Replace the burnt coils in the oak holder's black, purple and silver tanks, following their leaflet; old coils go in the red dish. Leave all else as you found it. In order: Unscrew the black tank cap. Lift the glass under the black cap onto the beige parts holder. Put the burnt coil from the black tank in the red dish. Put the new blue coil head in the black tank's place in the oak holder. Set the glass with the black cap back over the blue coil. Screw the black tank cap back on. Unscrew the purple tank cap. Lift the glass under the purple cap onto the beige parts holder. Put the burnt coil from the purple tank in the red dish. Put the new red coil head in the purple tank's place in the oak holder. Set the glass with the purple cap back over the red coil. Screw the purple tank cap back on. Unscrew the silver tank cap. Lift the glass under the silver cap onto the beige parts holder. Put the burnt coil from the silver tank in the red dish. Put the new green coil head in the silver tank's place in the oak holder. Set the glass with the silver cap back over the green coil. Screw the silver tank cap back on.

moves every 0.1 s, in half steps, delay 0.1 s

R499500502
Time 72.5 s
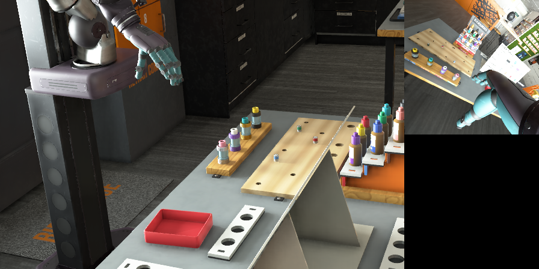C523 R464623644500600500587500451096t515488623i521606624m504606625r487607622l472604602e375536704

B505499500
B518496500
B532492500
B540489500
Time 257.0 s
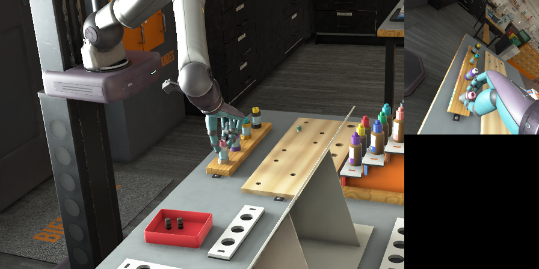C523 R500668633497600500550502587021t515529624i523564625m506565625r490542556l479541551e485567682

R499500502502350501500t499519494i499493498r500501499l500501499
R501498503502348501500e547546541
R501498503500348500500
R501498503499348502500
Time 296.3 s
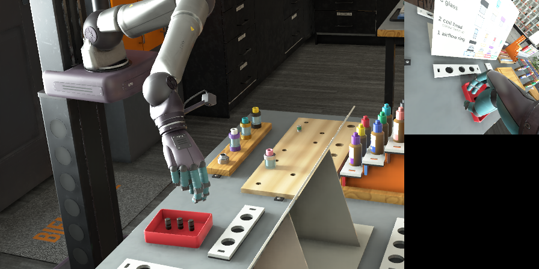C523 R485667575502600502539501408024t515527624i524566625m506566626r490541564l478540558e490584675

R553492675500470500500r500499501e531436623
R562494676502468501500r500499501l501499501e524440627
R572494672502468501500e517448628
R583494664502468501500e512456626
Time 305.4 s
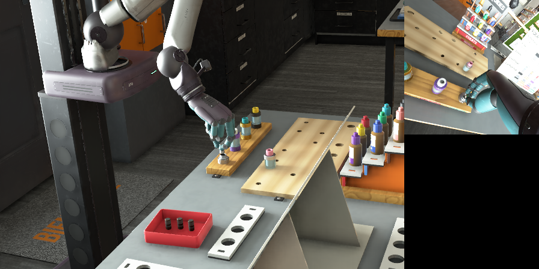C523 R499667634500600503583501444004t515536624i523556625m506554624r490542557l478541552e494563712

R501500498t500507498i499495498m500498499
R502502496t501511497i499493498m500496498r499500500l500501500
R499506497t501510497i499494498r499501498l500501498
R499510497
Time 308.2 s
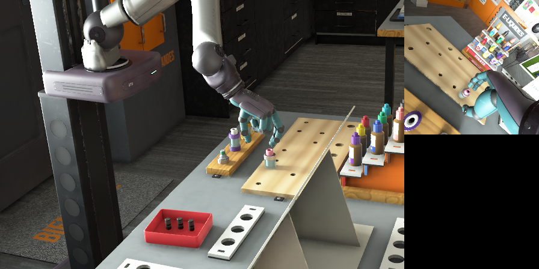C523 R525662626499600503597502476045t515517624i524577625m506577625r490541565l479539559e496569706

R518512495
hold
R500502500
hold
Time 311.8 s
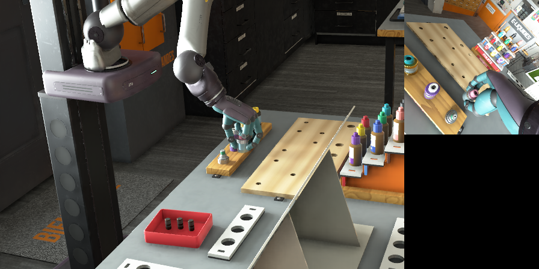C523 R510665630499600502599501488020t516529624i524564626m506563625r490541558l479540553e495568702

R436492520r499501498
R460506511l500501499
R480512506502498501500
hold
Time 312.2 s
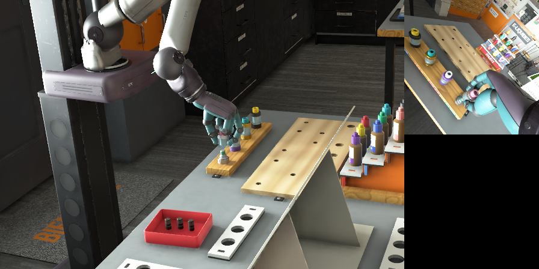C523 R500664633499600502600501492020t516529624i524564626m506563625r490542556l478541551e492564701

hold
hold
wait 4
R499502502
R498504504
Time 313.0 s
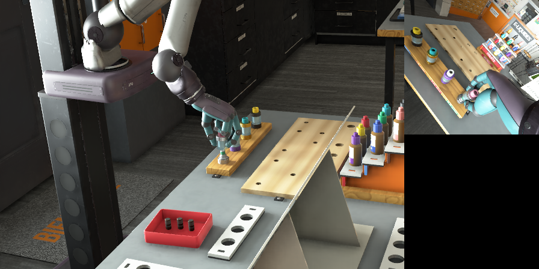C523 R500665633499600503600501492020t516529624i524564626m506563625r490542556l478541551e492564700

R498508504
R498510504
R499512502
R497514501
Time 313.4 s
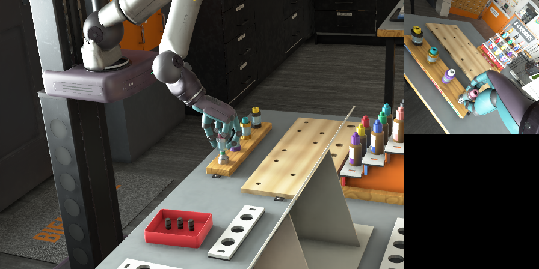C523 R500666633499600503600501493020t516529624i524564626m506563625r490542556l478541551e492565700

R497514501
R497514501
R497514501
R498514499
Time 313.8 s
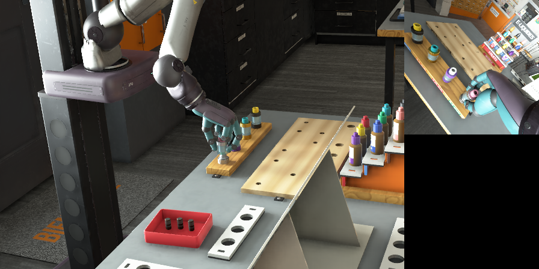C523 R500669634499600503600501492020t516529624i524564626m506563625r490542556l478541551e493566699

R498514499
R498512499t500516495i498491497m501493497r500501500
R499512502
R499510502
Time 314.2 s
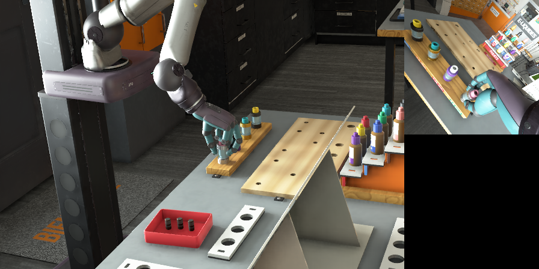C523 R500671633499600503600501493020t515529624i524564625m506564625r490543556l478542551e493567698

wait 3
Rt501512497i499494498m499494498
Rt500504499i500498499m500498499
R497500501t500499500i500501500m500501500
R497500501500494500500t500497500i500503500m501503500
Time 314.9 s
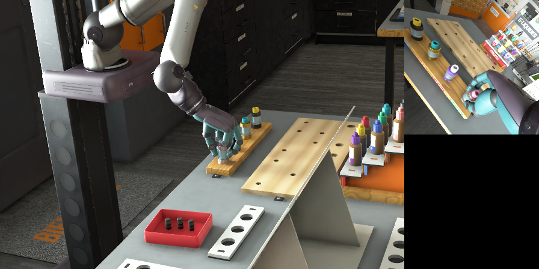C523 R500672633499600503600501492021t514528624i524564625m507564625r490543556l478542551e493568698

R497498501500466500500t500495500i500505500m500505500e502516481
R498494499500432500500t501490500i500511500m500511500r500498504l500499501
R498490499500396500500t501493500i500509500r500499503l501498505
R498488499500372500500m500505500r500498507l500499504
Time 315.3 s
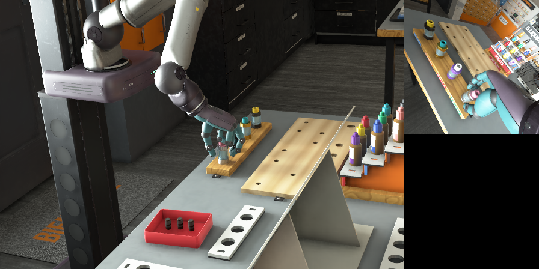C523 R500672633498600502598502521041t515519624i524574625m507575625r490541559l478540553e493571693

R496488500500356500500i500501500
R496488500502350501500r500500504l500500502e504554456
R496486500502348501500r500500502e510556472
R497486501502348501500r500500502l501500502
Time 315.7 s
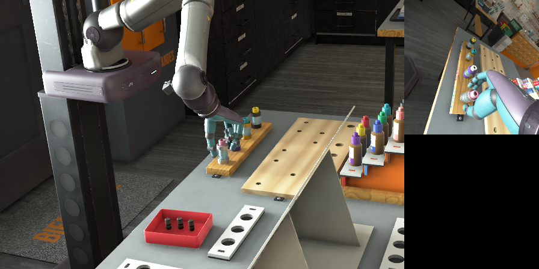C523 R500670633497600500562502578043t515518624i524575625m507576625r490541564l478540556e493576687

R497488501502348501500
R497490501502348501500l500500502
R497492501502348501500
R499494502502348501500
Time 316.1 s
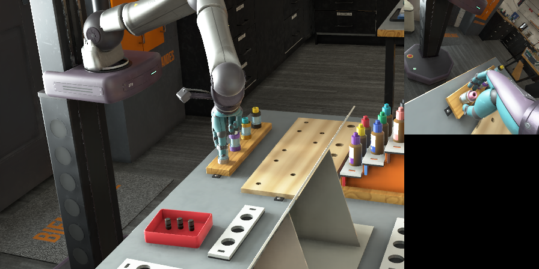C523 R500669633498600498484502599043t515518624i524575625m507576625r490540566l478540559e496583687

R501494503499348502500l501499501
R502496501499350502500
R500496500499354502500e535508623
R500496500499362502500e534522635
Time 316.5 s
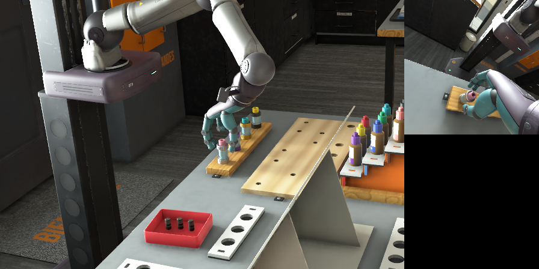C523 R500668634500600497417502556043t515518624i524575625m507576625r490540566l479539560e501584698

R497496501499376502500e529532636
R499494502499392502500e518526622
R497494501497412501500e509516598
R498496499497430501500e505522581
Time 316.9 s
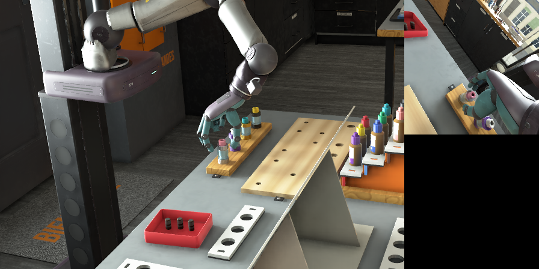C523 R500668634501600499400501493043t515518624i524575625m507576625r490540566l479539560e505587718

R496498498498456499500
hold
hold
hold
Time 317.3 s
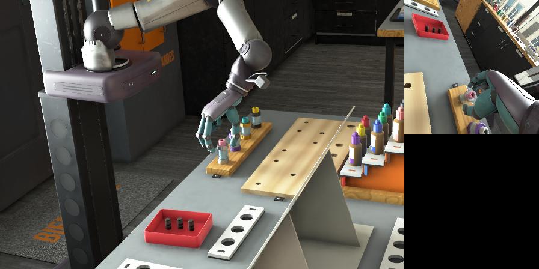C523 R500667634502600498405501468043t515518624i524575625m507576625r490540566l479539560e506589728

hold
hold
R497498501500500500500
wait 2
R498500499500502500500t500512500i500489500m500488500
R498500499500506500500
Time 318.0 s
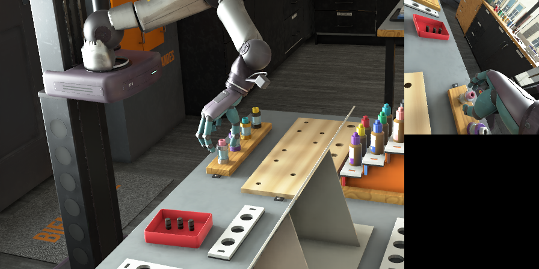C523 R500667634502600498405501468042t515518624i524575625m507575625r490540566l479539560e506589729

R499500497500510500500t500510500i499490500m499493500
R499498497500514500500t501503499i499500499m499500499l500500499
R498500499500530500500t502510497i499497499m499497498r500500497l500500498
R498500499500552500500t502516495i499495498m500494497l501500497
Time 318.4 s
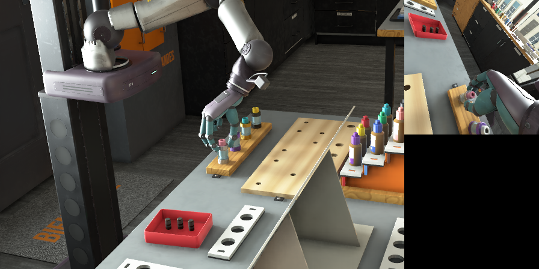C523 R500667634502600498404501473024t514527624i524566625m506566625r490540566l479539559e506590728

R498500499500584500500t502512496m500495498r500500497
R496498498500614500500t502513496i499494498m500495498r500500497l501501497
R496498498501632498500t502515496i499493498m500494498
R496498498501642498500t503516496i499492498r500500497l500500498
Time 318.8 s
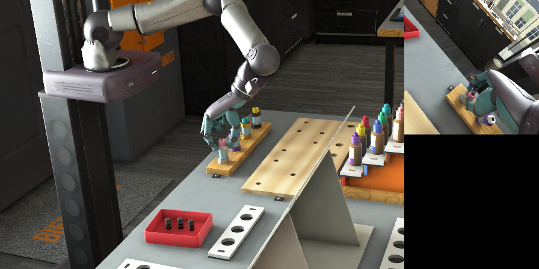C523 R501668634501600497402501518022t514529623i524565625m506565624r490540561l479540555e507593718

R496498498503644499500t503518495i499491498m500492498r500501497l500500498e468486370
R496498500503646499500i499490498m500491498l500500498e451448369
R496498500503646499500
R497498501503646499500t504519495m500491497r500501498l500501498
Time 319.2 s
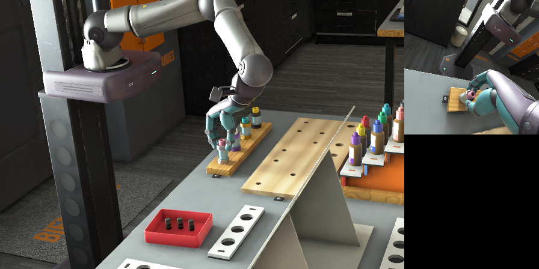C523 R500668633498600497443502582021t513529624i524564625m506564625r490541558l479540553e503592699

R497498501503646499500
R500498500501648498500t506520494
R498498499501648498500r500501499l500501499
R497498501501648498500
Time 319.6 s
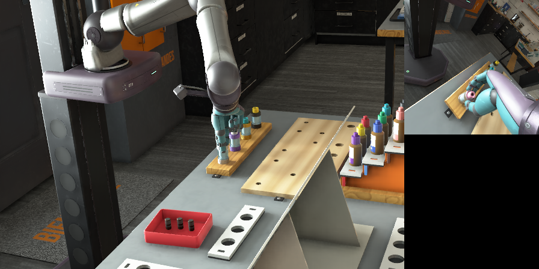C523 R500667633497600499518502598021t513528624i524564625m506564625r490542557l478541551e497584688

R497498501501646498500
R497498501500646500500
R497498501500646500500
R497498501500648500500e505452572
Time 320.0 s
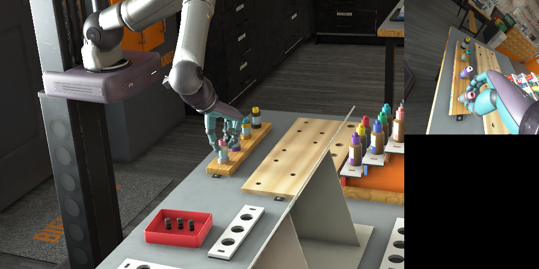C523 R500667633497600501582502557021t514528624i524564625m506564625r490542556l478542551e494576689

R497498501500648500500
R497498503498648499500
R497498503498646499500e511466619
R497498503498646499500
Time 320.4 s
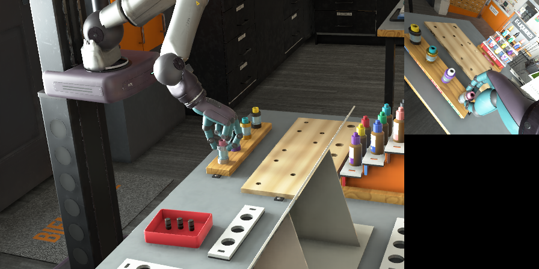C523 R500667633499600503598502481021t515528624i524564625m506563625r490542556l478542551e495569701

R497498503498646499500e505480631
R497500503498642499500
R497500503498620499500e488476591
R497500501498594499500
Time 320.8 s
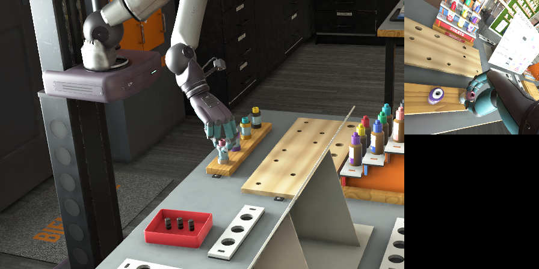C523 R500668633501600503557502418020t515528624i524564625m506564625r490542556l478542551e496565720

R499500502497574501500e480472530
R500498500497562501500e494494532
R500498500497556501500e518538552
R500498500498542499500
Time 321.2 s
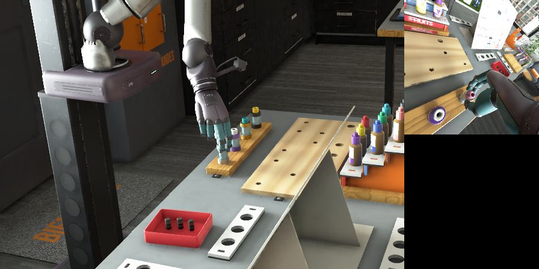C523 R500668634502600502518502402020t515529624i525564625m506564625r490542556l478542551e493561727

hold
hold
hold
hold
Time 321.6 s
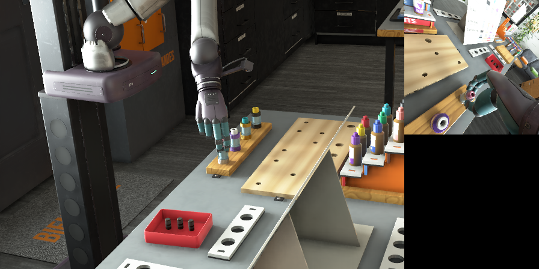C523 R500667634503600501504501400020t515529624i525564625m506564625r490542556l478542551e496567734

hold
R498498499500492500500t503511497i499495498m500495498
R497500501500480500500t500501500i500499500m500499500
R497500501500466500500t500498500i500502500m500502500e476454456
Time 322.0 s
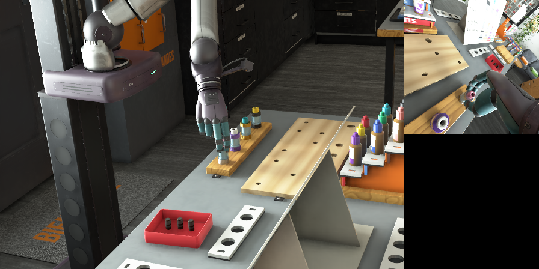C523 R500667634503600501505501400021t515528624i525564625m506564625r490542556l478542551e496567734

R497500501500456500500t500496500i500504500m500504500
R497500501500448500500t500491500i500509500m500509500r500499502l500499501
R498498499500444500500i499510500m500511500r500499504l500499503
R499496497498442499500t500495500i499506500m500507500l501498506
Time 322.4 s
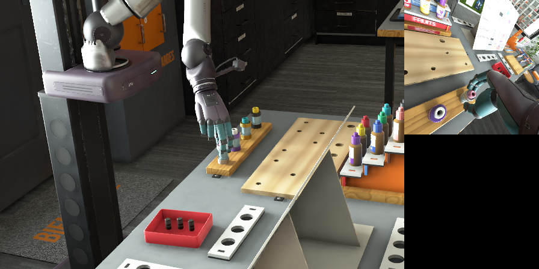C523 R500668634502600502528502404035t515521624i525572625m506571625r490542557l478541551e493561727

R499496497498422499500m500502500r500499506
R498498499500394500500l500500502e515528428
R496498498500370500500i500499500r500499505l500500502
R497498497501356498500r500500502e503530376
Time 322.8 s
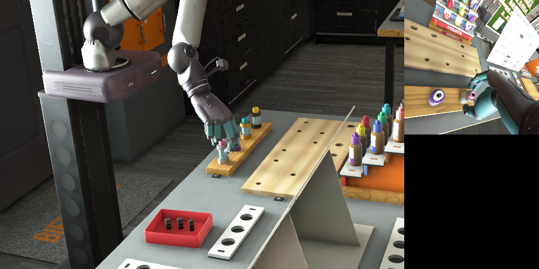C523 R500668634500600503567502426043t515518624i524576625m506576625r490540564l478540556e495564722

R496498498501350498500r500500502l501499502
R496498500501348498500l500500502
R495498502503348499500e491544389
R495498502503350499500l500500501
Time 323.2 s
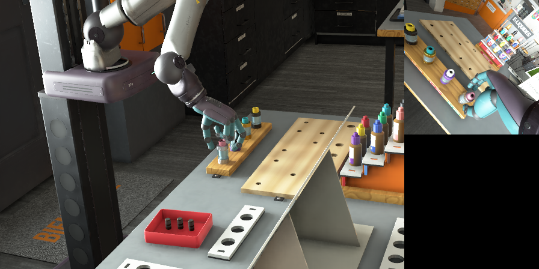C523 R500667633498600501600502497042t515518624i524575625m506576625r491540566l479539559e495568703

R495500502503350499500
R495500502502350501500
R496500500502348501500
R496500500504348502500e502544466
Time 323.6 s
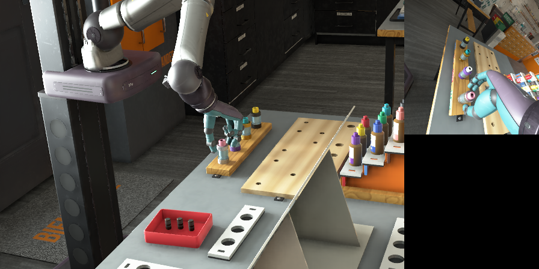C523 R500667633498600500571502571042t515518624i524575625m506576625r491540566l479539560e494575690

R496500500503350503500e500526476
R497498501501350503500
R498498499500350500500
R498498499500350500500
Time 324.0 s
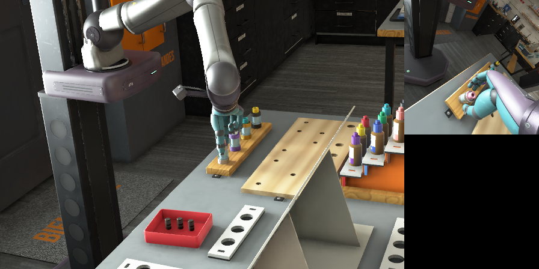C523 R500668634498600499496501600042t515518624i524575625m506576625r491540566l479539560e494581686

R498498499499350502500e537520574
R497498501499350502500
R497498501499348502500e539510618
R499498502499348502500e542526646
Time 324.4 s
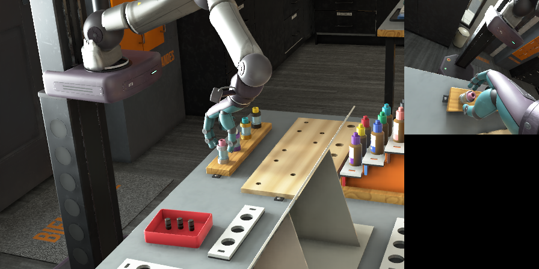C523 R500668634500600498425502566042t515518624i524575625m506576625r491540566l479539560e499583695

R497498501499348502500e539542668
R500496500497350503500e529548671
R498494499497380503500e515538638
hold
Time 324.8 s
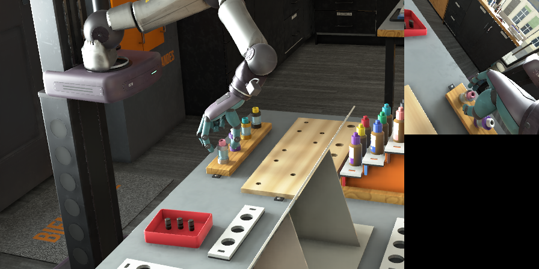C523 R500668634502600499402502482042t515518624i524575625m506576625r491540566l479539560e506589724

R497494497497466501500
hold
hold
hold
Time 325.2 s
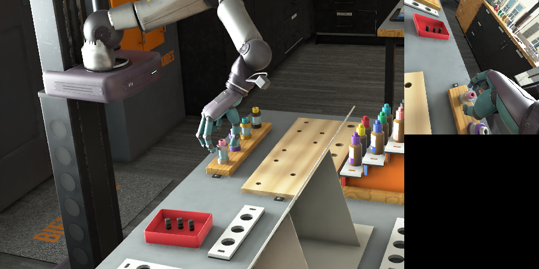C523 R500667634502600499405501468042t515518624i524575625m506576625r491540566l479539560e506590729

hold
R498500499498504499500t500508500i500492500m500492500
R498500499500506500500t500512500i500488500m500489500
R498500499500510500500t500511500m500489500
R496500500500514500500t501504499i500498499m500498499r500500499l500500499
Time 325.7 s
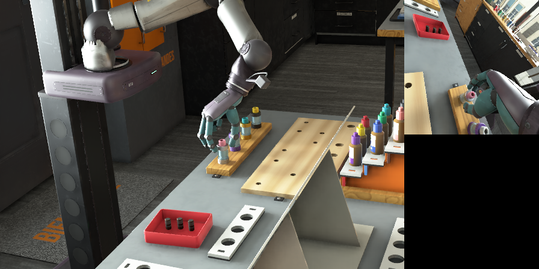C523 R500667634502600498405501469028t515525624i524568625m506569625r491540566l479539560e506590729

R496500500500530500500t502511497i499496498m500497498r500500497l500500498
R497500501500552500500t503519494i498492497m499493497l501500497
R496498498500584500500t502519494i498491498r500500497l501501497
R496498498500614500500t502519494i499490497m500492497r500500497
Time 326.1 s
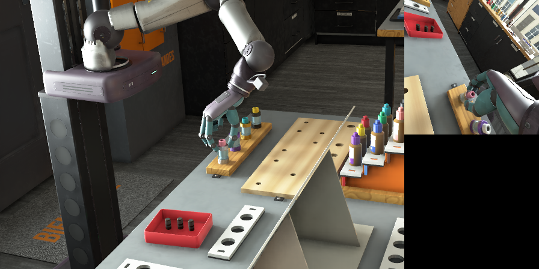C523 R500668634501600498402501482022t515528624i524565625m506565624r491540564l479539558e507591726

R496498498500634500500i499489497l501500498
R496498500501642498500t503519494r499500497l500500498
R496498500503644499500m500493498l500500498e469484368
R496500500503646499500t505520494i498491498r500500497l500500498e451446369
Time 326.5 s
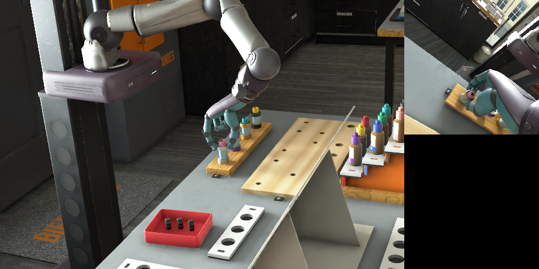C523 R500668634500600496411502545021t513528624i524564625m506564624r490540561l479540555e506594709

R496498498503646499500
R497498501503646499500r500501498l500501498
R497498501501646498500
R497498501501648498500
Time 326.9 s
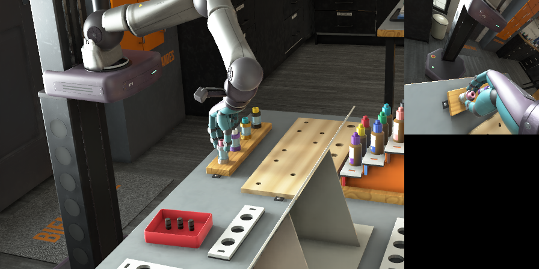C523 R500668633498600497469502595021t513528624i524564625m506564624r490540558l479540552e499587691

R497498501501648498500r500501499l500501499
R497498501501648498500
R497498501501646498500
R497498501501646498500t506520494r499502499
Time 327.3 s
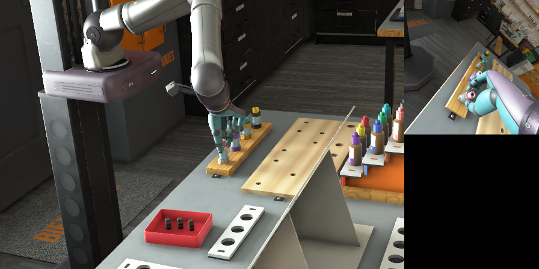C523 R500668633497600500546502589021t513528624i524564625m506564625r490541557l478541551e495581687

R497498501501646498500e500452555
R497498501500648500500
R497500501500648500500
R497500501500648500500
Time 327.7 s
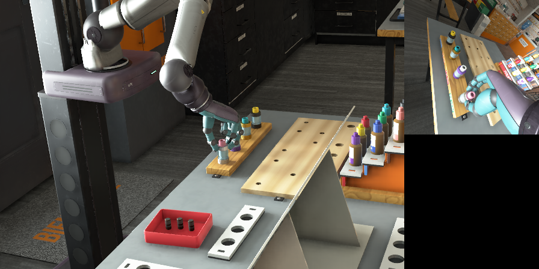C523 R500668633498600502595501530021t514528624i524564625m506564625r490543556l478542551e495573694

R497500503498646499500e511468617
R497498503498646499500
R497498503498646499500e506480634
R497498503500644500500
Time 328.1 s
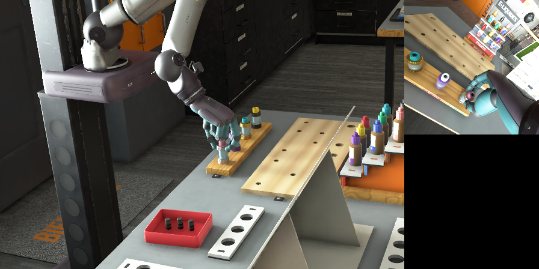C523 R500668633500600503589502454021t514528624i524564625m506564624r490543556l478542551e496567710

R497498503498620499500
R497498503497594501500e480470555
R497500501497572501500
R498500499497562501500e493494530
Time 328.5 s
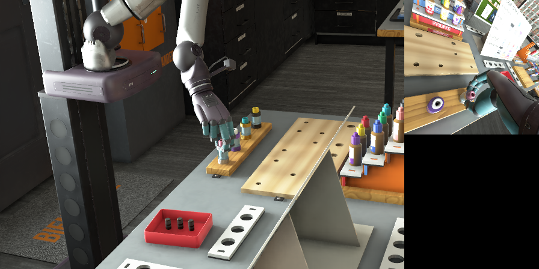C523 R500668634502600503539502408021t514529624i524565625m506565625r490543556l478542551e494562725

R500500500498556499500t505519494i498489496e517534549
R500498500497542501500
hold
hold
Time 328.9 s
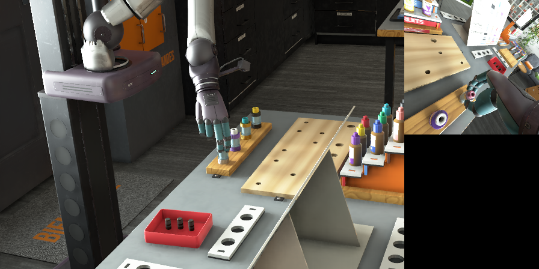C523 R500668634503600502509501400021t515529624i524565625m506565625r490543556l478542551e495564731

R498498499500504500500
hold
hold
hold
